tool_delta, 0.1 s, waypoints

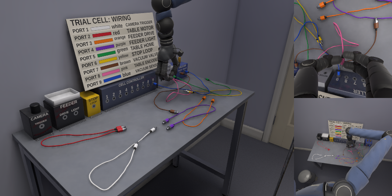R 115 388 1100, 13 98 13, -67 18 -72, 2, tips 0 -14 159, 15 8 161, -15 12 161. Camera 505, 0 41 91, 100 0 0

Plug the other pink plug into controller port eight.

R455521553508499499498t500516490i500486491m500487493
